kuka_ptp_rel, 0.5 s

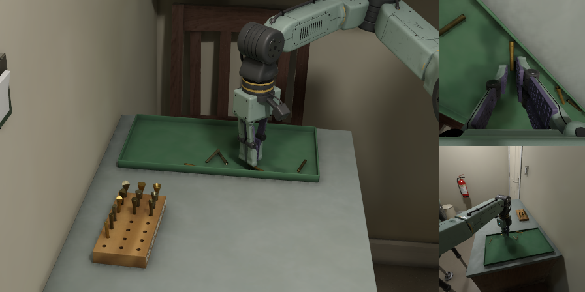R joints 71 100 -85 122 101 -88 99, 627 -61 38, 0 0 -100, 73 68 0, 13. Torso joints 602. Base. Camera 635 1270 790, 4 -87 -49, -100 -7 4

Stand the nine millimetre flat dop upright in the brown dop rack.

PTP_REL {A1 -0.08, A2 -1.07, A3 -1.57, A4 0.54, A5 -1.76, A6 0.84, A7 0.39}
SET_torso({t1 2.5})
